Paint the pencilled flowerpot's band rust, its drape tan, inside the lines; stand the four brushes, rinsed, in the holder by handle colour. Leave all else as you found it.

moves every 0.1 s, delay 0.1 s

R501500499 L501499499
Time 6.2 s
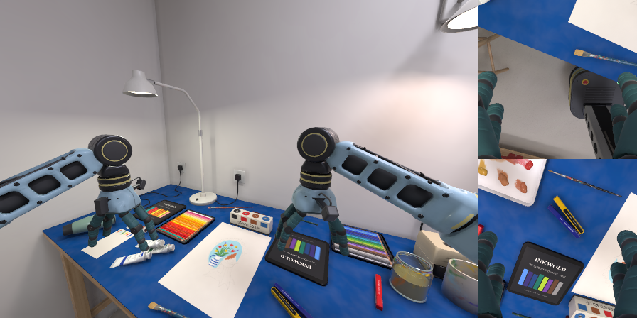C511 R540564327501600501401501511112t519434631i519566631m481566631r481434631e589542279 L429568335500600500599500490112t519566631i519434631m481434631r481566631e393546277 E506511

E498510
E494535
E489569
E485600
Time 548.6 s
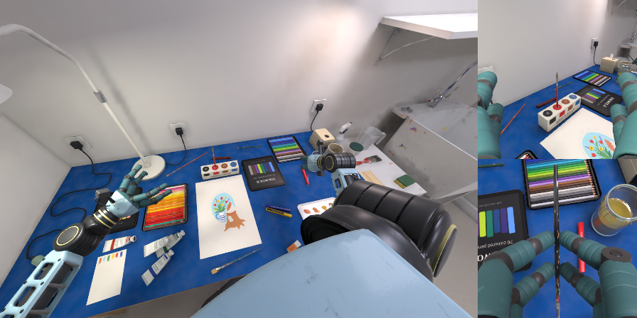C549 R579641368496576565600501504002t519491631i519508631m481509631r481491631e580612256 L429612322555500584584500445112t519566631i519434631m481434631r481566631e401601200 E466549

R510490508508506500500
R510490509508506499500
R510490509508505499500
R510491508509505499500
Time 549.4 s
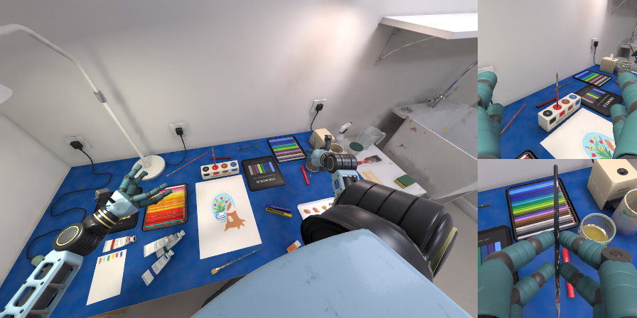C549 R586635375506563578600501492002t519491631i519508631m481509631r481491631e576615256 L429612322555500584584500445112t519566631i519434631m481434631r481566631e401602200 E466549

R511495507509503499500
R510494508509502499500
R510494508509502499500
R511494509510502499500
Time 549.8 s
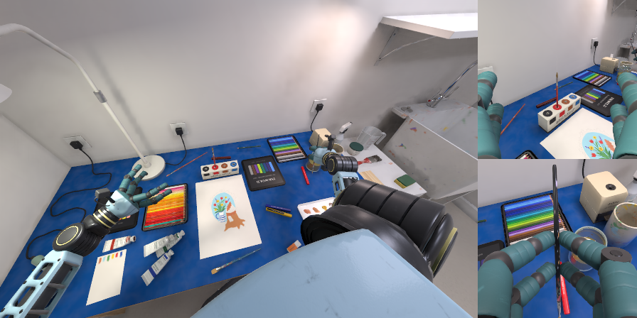C549 R590633378508554583599501489002t519491631i519509631m481510632r481491631e575615256 L429612322555500584584500445112t519566631i519434631m481434631r481566631e401601200 E466549

R511495509510502499500
R511496508510502499500
R511496508510502498500
R512496508510502498500
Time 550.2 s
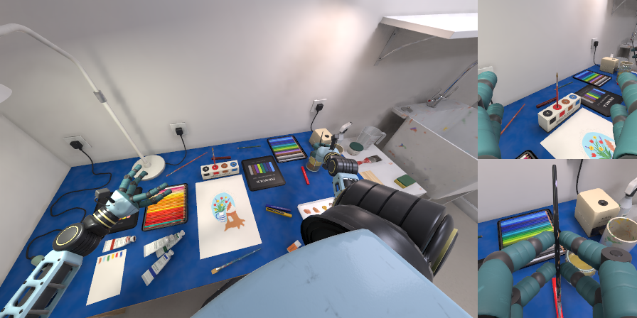C549 R593632381511545589599501487002t519491631i519509631m481510632r481491631e574615257 L429612322555500584584500445112t519566631i519434631m481434631r481566631e401601200 E466549

R513495508510502498500
R513496509510502499500
R512495509510502498500
R511497509510502498500
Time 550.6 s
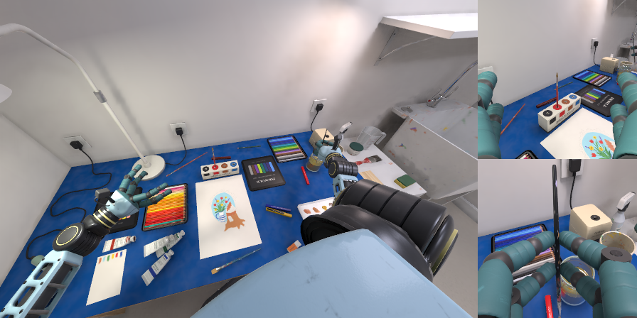C549 R598630385513534593599501485002t519491631i519509631m481510632r481491631e574616259 L429612322555500584584500445112t519566631i519434631m481434631r481566631e401601200 E466549

R511498509510502498500
R511498509511501498500
R512498509510501498500
R509498506507501499500m500494498r500505498
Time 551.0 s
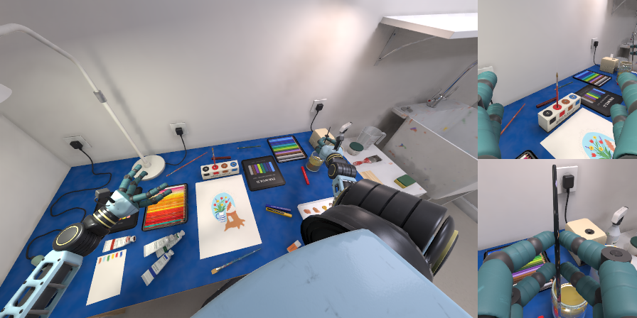C549 R601629388516522596599501484002t519491631i519509631m481510632r481491631e576615261 L429612322555500584584500445112t519566631i519434631m481434631r481566631e401601200 E466549

hold
hold
R500499499501500500500
hold
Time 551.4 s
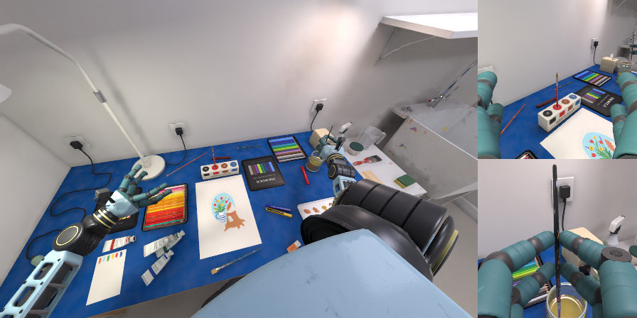C549 R603626390518518597598501482002t519491631i519509631m481509632r481491631e575612263 L428609325556500583583500444112t519566631i519434631m481434631r481566631e398598203 E466549

hold
hold
R504499502503500499500
R507499505507500499500
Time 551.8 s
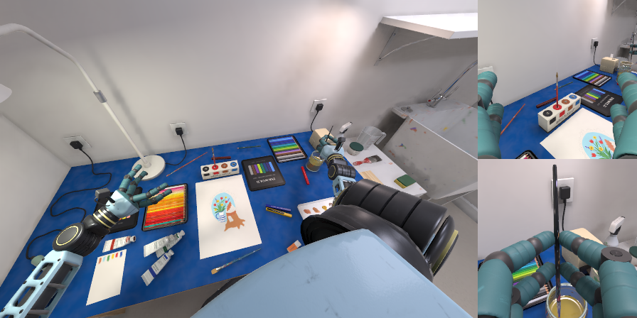C549 R603629390516517597599501483002t519491631i519509631m481509632r481491631e577615262 L429612322555500583583500445112t519566631i519434631m481434631r481566631e401601200 E466549

R510499507509501498500
R511499507509501498500
R510499506508501498500
R509499505507500499500
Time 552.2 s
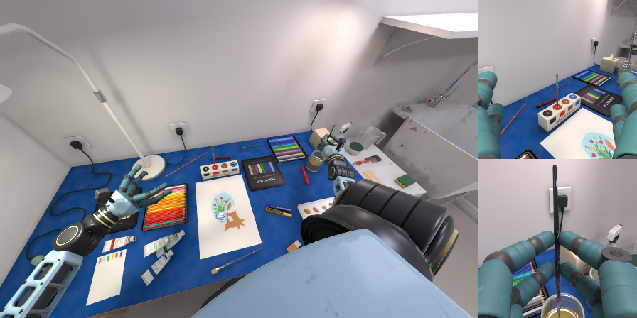C549 R606629393517508598598501483002t519491631i519509631m481509632r481491631e580613265 L429612322555500583583500445112t519566631i519434631m481434631r481566631e401601200 E466549

R507499503505500499500
R505498502
hold
R501498499501500500500
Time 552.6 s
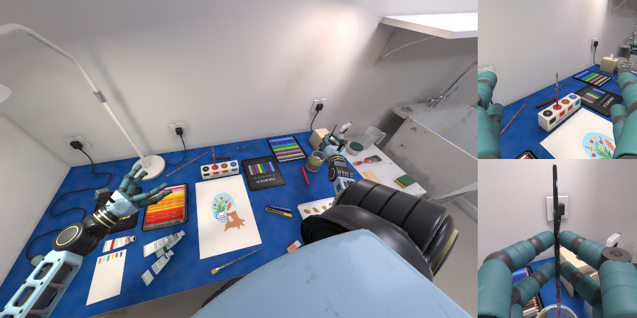C549 R608628394517502598598501483002t519491631i519509631m481509632r481491631e582612267 L429612322555500583583500445112t519566631i519434631m481434631r481566631e401601200 E466549

hold
hold
hold
R499501500
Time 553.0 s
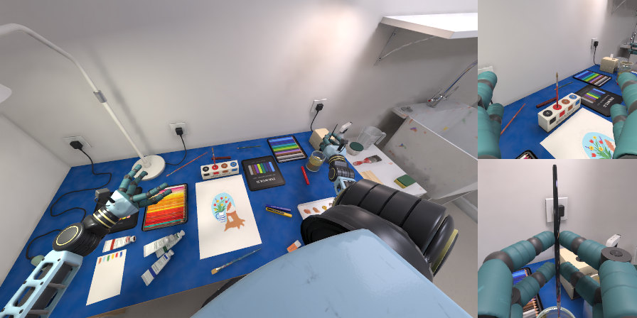C549 R609628394517502598598501483002t519491631i519509631m481509632r481491631e582612267 L429612322555500584584500445112t519566631i519434631m481434631r481566631e401601200 E466549

R499502501
R498505502
R498506503
R498508502
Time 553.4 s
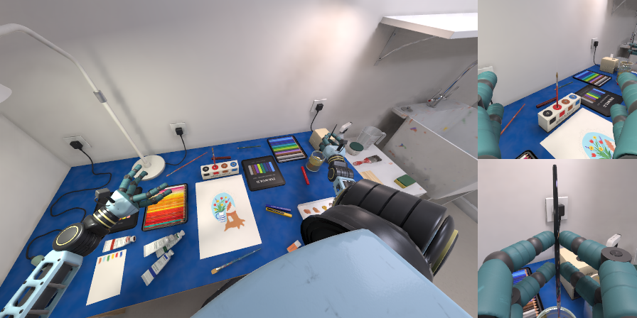C549 R608629395517502598598501483002t519491631i519509631m481509632r481491631e582612268 L429612322555500584584500445112t519566631i519434631m481434631r481566631e401601200 E466549

R498508502
R499506500
R499504499
R499502498
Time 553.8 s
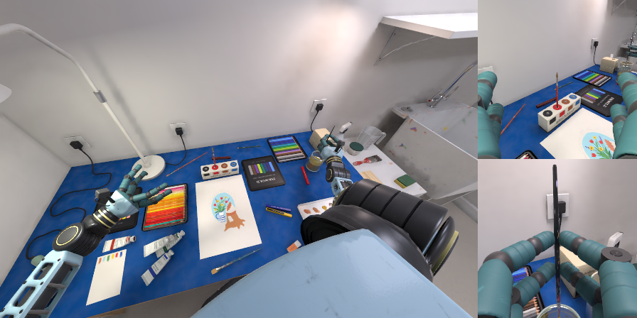C549 R608632396517502598598501483002t519491631i519509631m481509632r481491631e582612269 L429612322555500584584500445112t519566631i519434631m481434631r481566631e401601200 E466549

hold
hold
R500499499
hold
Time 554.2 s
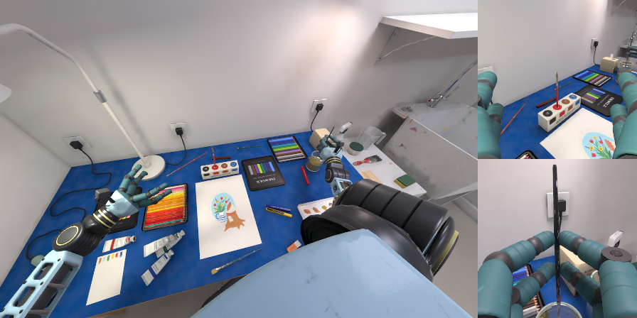C549 R607633395517502598598501483002t519491631i519509631m481509632r481491631e582612269 L429612322555500584584500445112t519566631i519434631m481434631r481566631e401601200 E466549

hold
hold
hold
hold
